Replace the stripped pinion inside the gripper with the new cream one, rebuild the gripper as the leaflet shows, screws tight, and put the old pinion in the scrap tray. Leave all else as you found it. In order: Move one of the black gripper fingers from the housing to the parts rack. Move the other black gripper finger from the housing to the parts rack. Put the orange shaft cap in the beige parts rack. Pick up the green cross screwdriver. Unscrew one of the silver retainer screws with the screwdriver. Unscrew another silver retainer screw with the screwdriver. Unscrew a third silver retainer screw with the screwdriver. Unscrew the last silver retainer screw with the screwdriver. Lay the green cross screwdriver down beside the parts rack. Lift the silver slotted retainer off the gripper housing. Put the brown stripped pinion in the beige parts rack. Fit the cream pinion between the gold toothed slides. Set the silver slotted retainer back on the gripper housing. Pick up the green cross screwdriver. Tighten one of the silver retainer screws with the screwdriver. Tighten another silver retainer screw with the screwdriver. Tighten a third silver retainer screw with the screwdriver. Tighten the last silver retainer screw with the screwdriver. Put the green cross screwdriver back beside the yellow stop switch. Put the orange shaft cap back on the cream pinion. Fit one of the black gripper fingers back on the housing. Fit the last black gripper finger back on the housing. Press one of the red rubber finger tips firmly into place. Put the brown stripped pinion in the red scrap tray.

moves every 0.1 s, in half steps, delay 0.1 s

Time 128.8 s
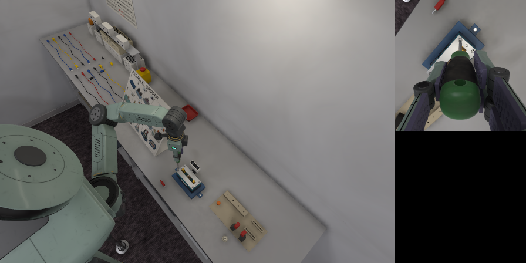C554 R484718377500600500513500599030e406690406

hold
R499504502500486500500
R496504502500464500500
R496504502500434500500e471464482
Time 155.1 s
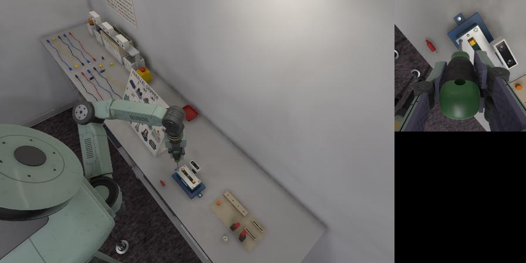C554 R483717377500600500598500520030e398675397

R500506500500396500500e490476483
R501498498500432500500
R503492500500480500500
R503490500500538500500e514524518
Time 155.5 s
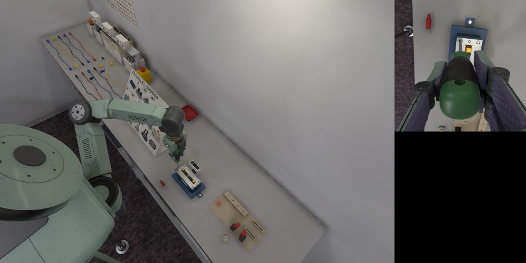C554 R483717377500600500566500575030e396672395

R500494500500584500500e523552536
R500500500500604500500
R500500500500608500500
R500500500500610500500e518534520
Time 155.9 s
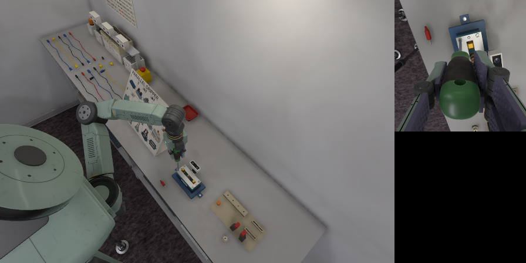C554 R484716377500600499593500536030e400680401

R500500500500610500500e505506503
R500500500501610498500e498492496
R500500500501610498500e498498499
R500500500500610500500e502502501
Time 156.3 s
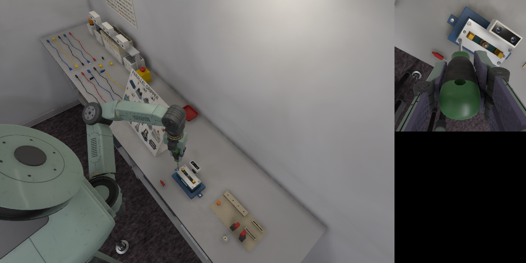C554 R484716376500600499591500460030e402684403

R500500500500608500500e501498498
R500498500500610500500e498496499
R500500500501610498500e500500500
R500500500500612500500e503504502
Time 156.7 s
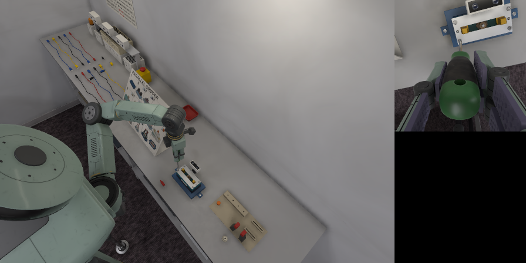C554 R484716377500600500536500407030e402684403

R500500500500610500500e498498499
R500500500500610500500e497496498
R500500500500610500500e500500500
R500500500500610500500e502502501
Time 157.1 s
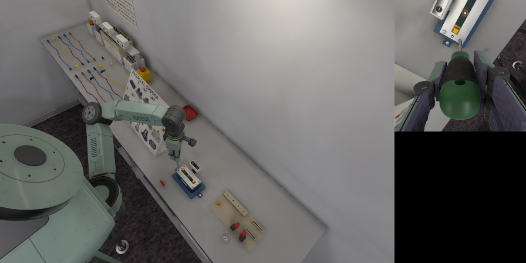C554 R484716377500600500458500409030e402684403

R500498500500610500500e498498499
R500498500500608500500e497496498
R500500500500608500500e500500500
R500500500500610500500e500504503
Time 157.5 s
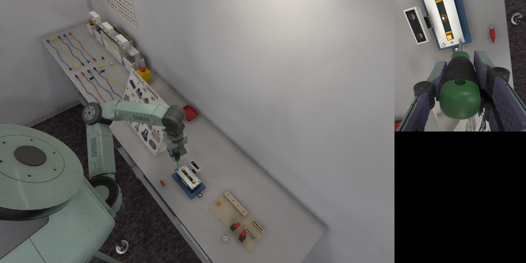C554 R484716377500600500406500466030e402684403

R500500500500608500500e498498499
R500500500500610500500e497496498
R500500500500604500500e502506504
R500506500500566500500
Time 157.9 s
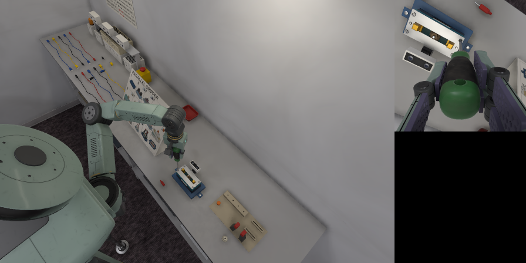C554 R484716377500600500410500543030e402684403

R500514500500526500500
hold
hold
hold
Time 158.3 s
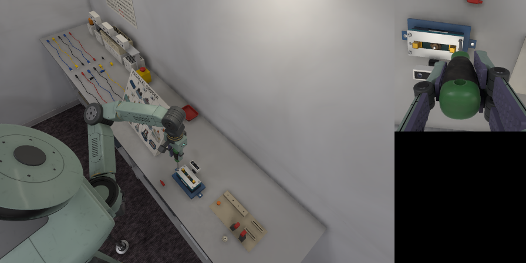C554 R484717377500600500426500568030e403686404

R500506500500484500500
R499506502500464500500e486480488
R499506502500434500500
R500506500499408502500e473446469
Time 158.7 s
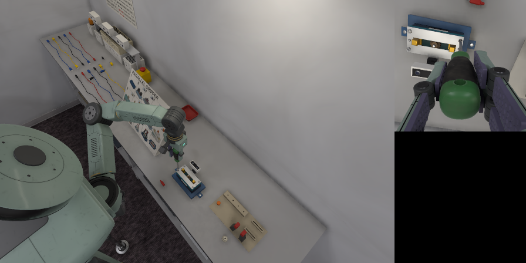C554 R484717377500600500419500559030e402684403

R500506500499396502500e480456473
R498506499499390502500e489476485
R500506500499390502500e496494495
R500506500499390502500e502502501
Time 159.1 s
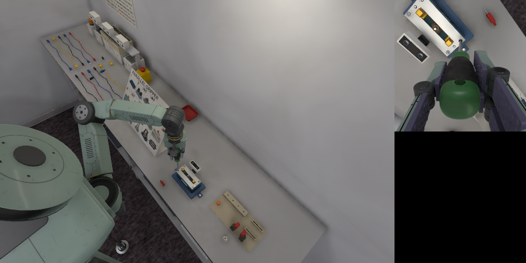C554 R484717377501600500400501494030e398676398

R500506500499392502500e504508505
R498506499500392500500e499504502
R498506499500390500500e498500499
R500506500499392502500e500504503
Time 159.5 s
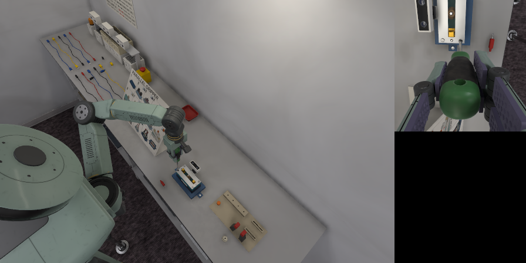C554 R484717377501600500433500426030e398676398

R500506500499392502500e504506505
R500506500499390502500e500502503
R501506498500392500500e498500499
R501506498500390500500e499504502
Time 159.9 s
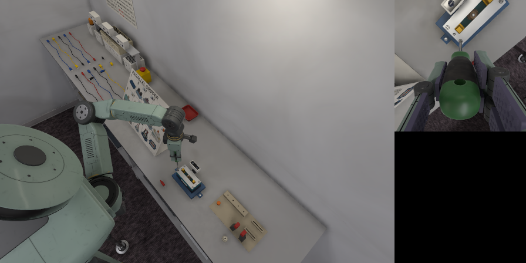C554 R483717377500600500503500400030e398676398

R500506500500392500500e499508504
R500506500498390499500e499504502
R500506500498388499500e497500498
R501506498500392500500e497496498
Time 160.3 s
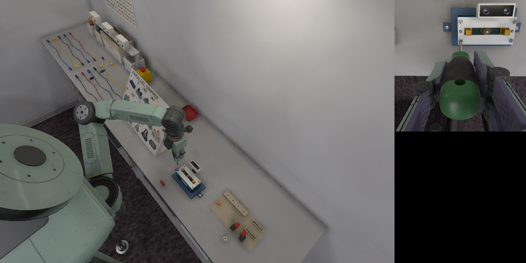C554 R483717377500600500572500431030e398677398

R503506500500390500500e498494496
R502506501500392500500e497498498
R500506500500392500500e498506503
R500506500500392500500e499508504
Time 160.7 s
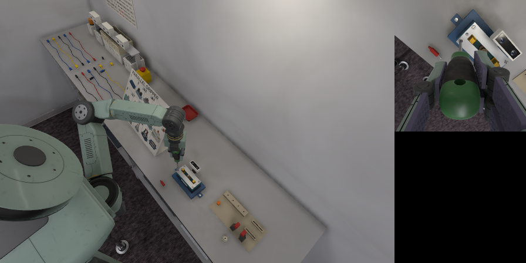C554 R483717377500600500600500501030e398675397

R500506500500390500500e495492494
R502506501500396500500
R503498500500434500500
R503492500500478500500
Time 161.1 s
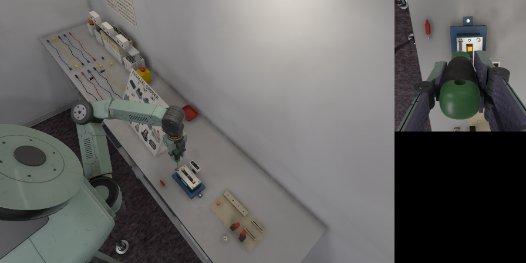C554 R483717377500600499573500568030e397673396

R501490498500538500500e512522518
R500494500500582500500e521554539
R500500500500606500500e522554538
R502502501500610500500
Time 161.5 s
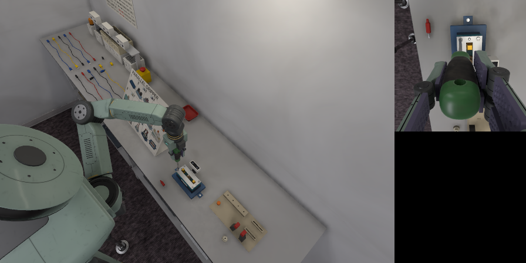C554 R484716376500600500584500555030e398676398

R500500500501610498500e522544525
R500500500500612500500e514528515
R500500500500610500500e503504502
R500498500500610500500e500494497
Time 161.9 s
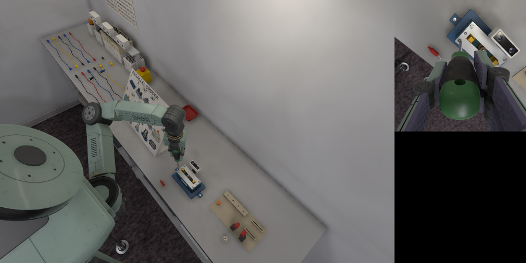C554 R484716377500600500598500479030e402685403

R500498500501610498500e500500500
R500500500500610500500e503504502
R500500500500610500500e498498499
R500500500500610500500e497494498
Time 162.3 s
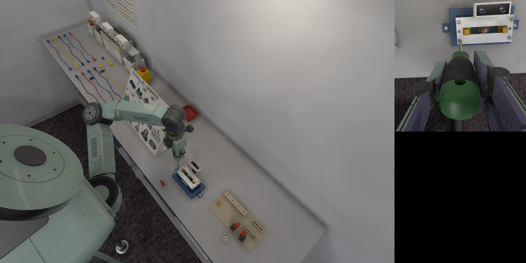C554 R484716377500600500553500415030e403685403

R500500500500610500500e497500500
R500500500500608500500e503504502
R500500500500610500500e498500499
R500498500500612500500e497496498
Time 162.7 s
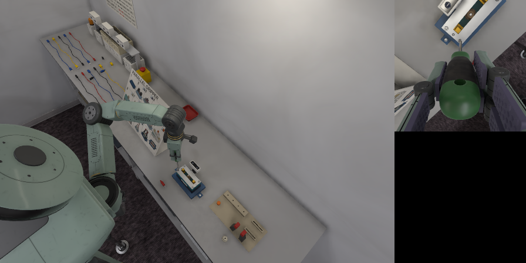C554 R484716377500600500477500403030e403684403

R500500500500610500500e497500500
R500500500498610499500e502502501
R500500500500610500500e498498499
R500500500500610500500e497496498
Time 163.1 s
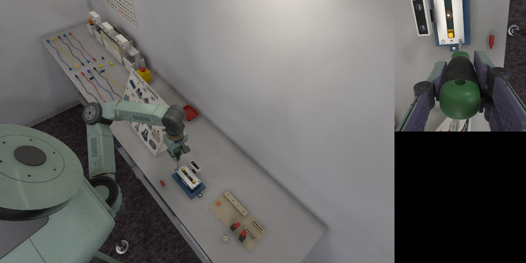C554 R484716377500600500414500448030e402684403

R500500500500608500500e500500500
R500500500500610500500e500504503
R500498500500610500500e500498500
R500500500500602500500e498498499
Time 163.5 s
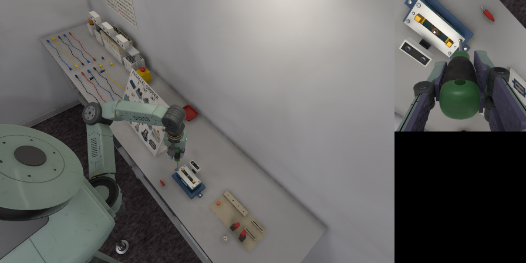C554 R484716377500600500403500526030e402684403

R500506500500568500500
R500514500e496506502
R500510500500504500500
hold
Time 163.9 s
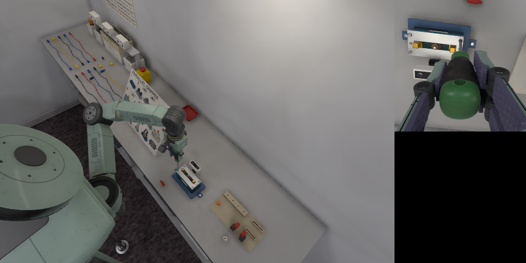C554 R484717377500600500426500568030e402685403

hold
R500506500500484500500
R498506499500464500500
R498506499500432500500
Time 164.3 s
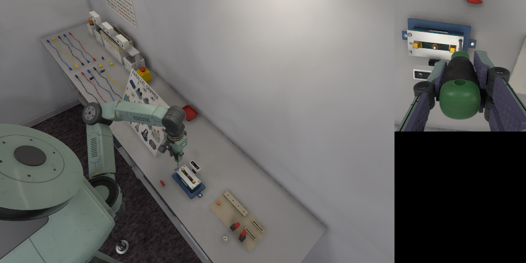C554 R484717377500600500425500566030e402684403

R500506500499408502500
R500506500499394502500e483464478
R500506500499392502500e494486491
R500506500499392502500e497498498
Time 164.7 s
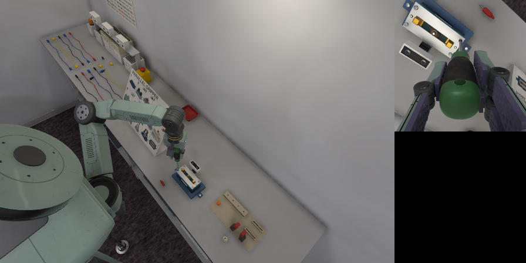C554 R484717377501600500401501512030e398677398

R500506500499390502500e498500499
R498506499500392500500e500504503
R498506499500392500500e501508506
R500506500499392502500e500502503
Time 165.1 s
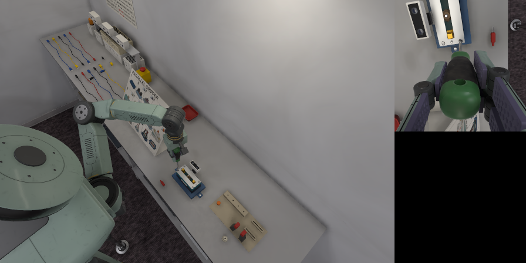C554 R484717377501600500420501440030e398676398

R500506500499390502500e500500500
R501506498499392502500e500504503
R501506498500390500500e500506503
R501506498500392500500e499502502
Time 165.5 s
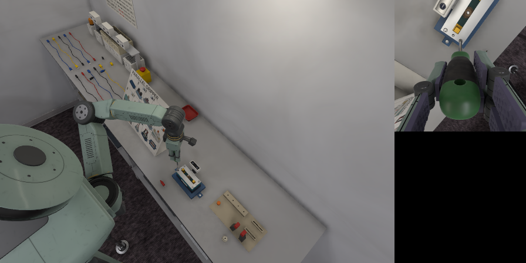C554 R483717377500600500484500401030e398676398

R500506500498392499500e497502500
R500506500498392499500e498506503
R500506500498390499500e495498497
R501506498500392500500e496494495
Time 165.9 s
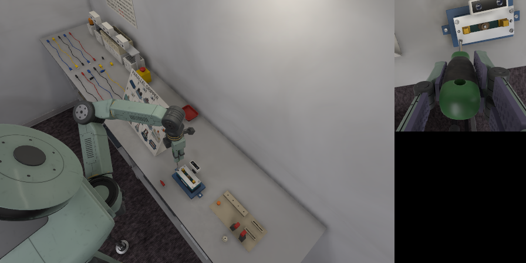C554 R483717377500600500557500418030e398676398

R501506498500392500500e498500499
R501506498500392500500e500506503
R500506500500390500500e499504502
R500506500500392500500e497500500
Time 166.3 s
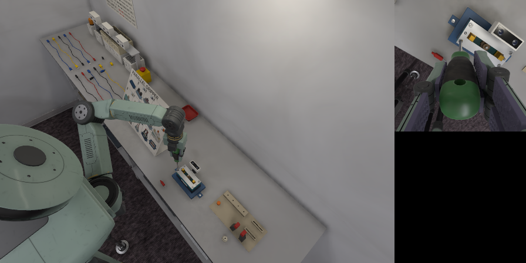C554 R483717377500600500598500482030e398675397

R502506501500392500500e498504503
R502506501500390500500e494486491
R500506500500398500500e490478483
R500506500500434500500
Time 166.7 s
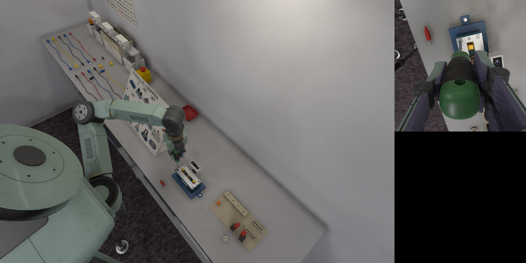C554 R484717377500600500584500555030e397674397

R500506500500474500500
hold
hold
R500506500500504500500
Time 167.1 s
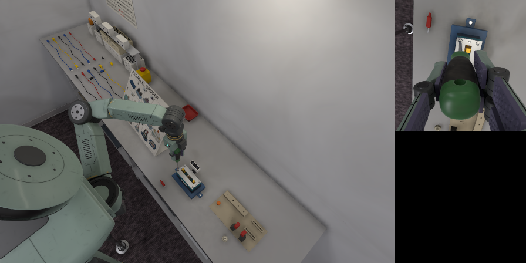C554 R484717377500600499564500577030e396672395

R500504500500510500500
R500494500
R500484500
R501484498
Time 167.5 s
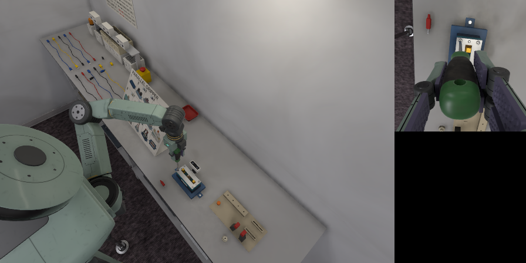C554 R483717377500600499568500574030e396672395

hold
hold
hold
R500492500500502500500e504504505
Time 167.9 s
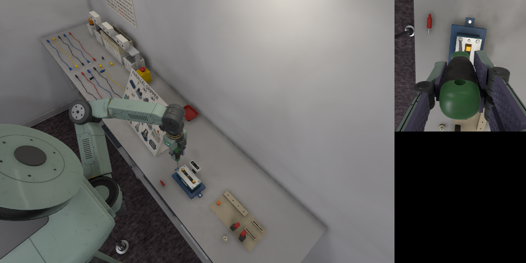C554 R484715377500600500568500574030e397671395

R502486504
R512488511500506500500
R521494519500510500500
R530498526500514500500
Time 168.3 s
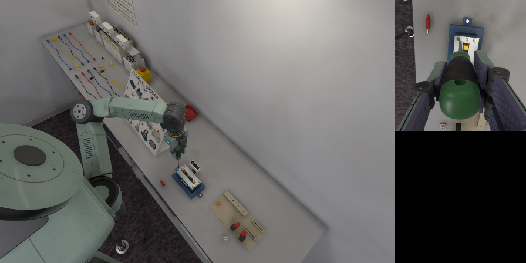C554 R485713378500600499570500571030e398672396

R534500529500514500500
R525504523501512498500
R514506512
hold
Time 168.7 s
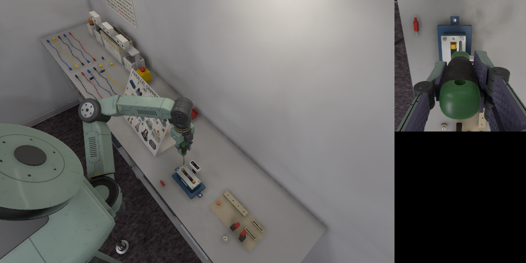C554 R491713383500600499576500565030e404673398

hold
R500500500
hold
R500500500500508500500
R500500500500546500500
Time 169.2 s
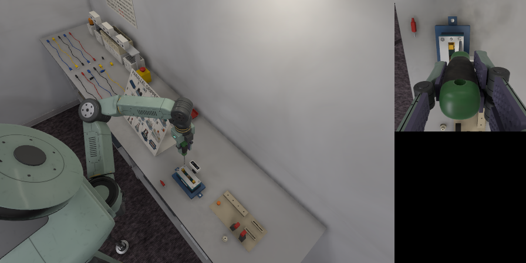C554 R491714383501600500576500564030e404673398

R500500500500588500500e524550529
R500500500500612500500
R500500500502614501500e519534518
R500500500502616501500e513516509
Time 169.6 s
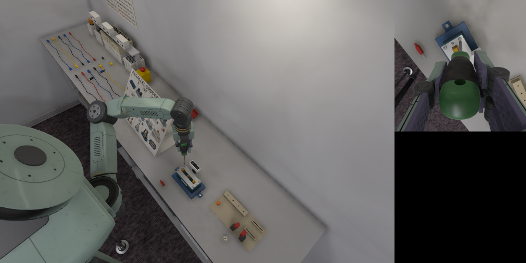C554 R491714383501600499600499507030e407682403

R500500500500614500500e505506503
R500500500500616500500e498498499
R500500500500614500500e495492497
R500498500500616500500e498496499
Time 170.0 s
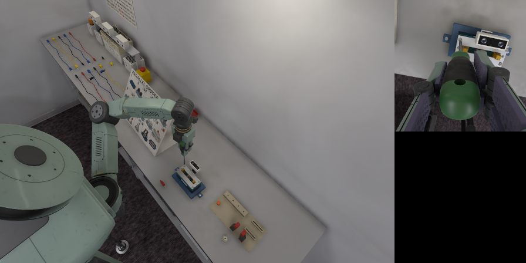C554 R491714383500600500573500432030e409684404

R500498500498616499500e500500500
R500500500498616499500e500502500
R500500500501614498500e502504501
R500500500501616498500e502502501
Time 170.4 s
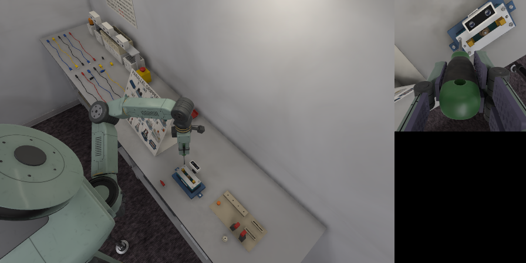C554 R491714383500600499497499400030e409683404

R500500500500614500500e497494498
R500500500500618500500e498492496
R500498500500616500500e502504501
R500498500500614500500e502502501
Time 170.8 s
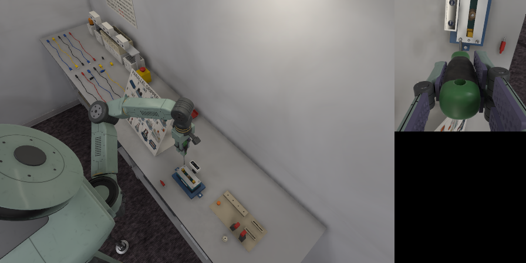C554 R491714383500600500425500434030e408683404

R500500500500618500500e500498500
R500500500500618500500e498498499
R500500500500616500500e500502500
R500500500500616500500e502502501
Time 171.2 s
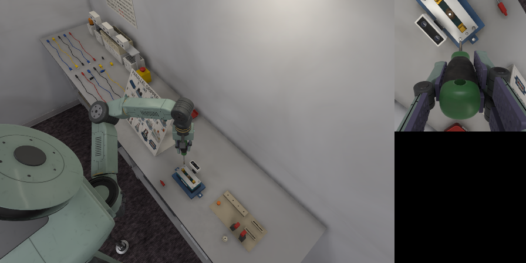C554 R491714383500600500401500512030e409683404

R500498500500616500500e500502503
R500500500500618500500e499502502
R500500500500614500500e497496498
R500500500500616500500e504512505
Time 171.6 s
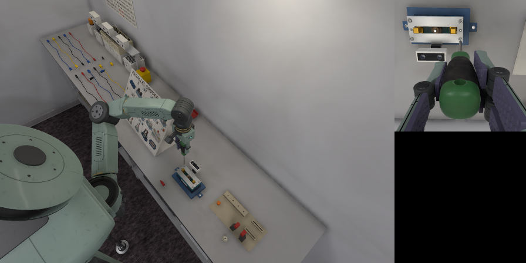C554 R491714383500600500442500582030e409684404

R500498500500606500500
R500500500500568500500
R500500500500528500500
hold
